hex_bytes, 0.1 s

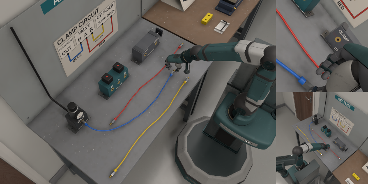R 187 1189 904, 5 100 7, -84 0 54, 27, tips 15 26 124, 21 68 125, 4 68 125. Base. Camera 1238, -1 85 53, 100 1 0

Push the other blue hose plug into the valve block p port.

81780985E800800800B7E800800800800800800800800800800800800
